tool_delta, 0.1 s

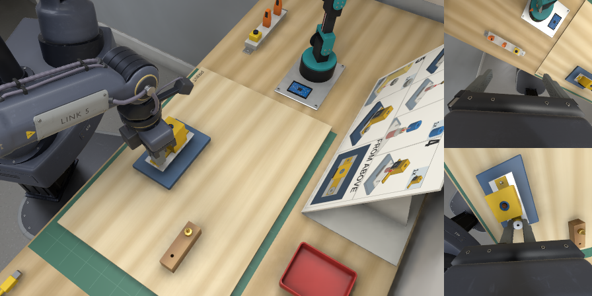R -147 631 399, 0 100 0, 65 0 -76, 18. L 59 438 787, 0 100 0, -19 0 -98, 110. Base. Camera 1459, -2 84 55, 100 2 0

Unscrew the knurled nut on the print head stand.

R500500500500499501515 L500500500 B500500500
